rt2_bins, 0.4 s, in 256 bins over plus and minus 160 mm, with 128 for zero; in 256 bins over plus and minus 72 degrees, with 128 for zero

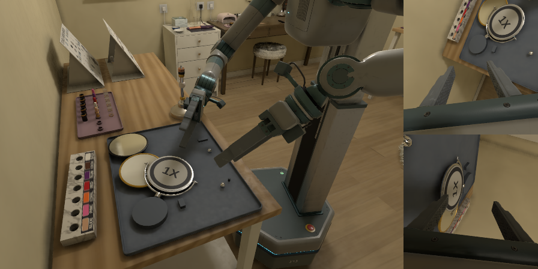R 545 226 111, 39 86 -31, -3 35 94, 95. L 455 508 252, 70 -10 -71, -57 -68 -46, 70. Base. Camera 561 920 614, -9 -81 -58, -99 11 0

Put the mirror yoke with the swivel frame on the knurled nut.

0 132 138 107 128 128 128 66 128 128 128 128 128 128 116 128 128 128
